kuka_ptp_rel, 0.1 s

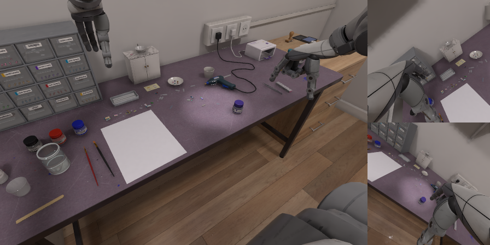R joints -35 73 63 132 88 -84 20, 367 -567 968, 0 0 -100, 100 0 0, 71, tips 9 -9 133, 17 110 134, 7 47 80, -10 44 71. L joints 112 24 -73 65 -103 85 -115, 661 -134 1059, 0 0 -100, -100 0 0, 104, tips 9 10 133, 25 -112 135, 6 -113 135, -11 -113 131. Torso joints 564. Camera 124 -48 1269, 62 -39 -68, -53 -85 0

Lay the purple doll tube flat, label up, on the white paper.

R: PTP_REL {A1 0.66, A2 0.78, A3 -0.91, A4 -0.89, A5 0.56, A6 0.55, A7 -1.04}
R: GRIP(56.0)
R: SET_thumb({thumb_x 1.2, thumb_y 4.1, thumb_z -0.7})
R: SET_index({index_x 1.0, index_y -3.9, index_z -0.5})
L: PTP_REL {A1 0.01, A2 -0.01, A3 0.00, A4 -0.05, A5 0.01, A6 0.00, A7 -0.04}
